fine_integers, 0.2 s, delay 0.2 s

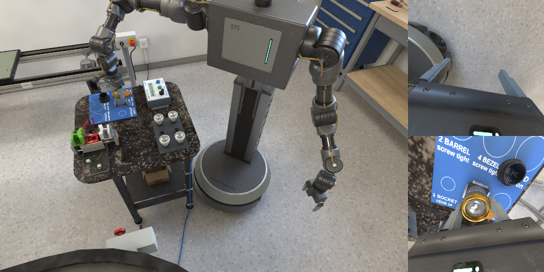R 266 -645 833, 0 0 -100, -17 -98 0, 58. L 180 490 518, 0 0 -100, 77 64 0, 110. Base. Camera 968 245 1730, -57 -29 -77, -47 88 2
26629,-64533,83269,31270,-2740,6,5847,18005,49010,51830,-13292,-28445,25,11000,0,0,0

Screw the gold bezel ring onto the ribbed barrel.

26631,-64548,83164,27334,-15473,17,4856,18020,49006,51831,-13291,-28442,22,11000,2,-2,3
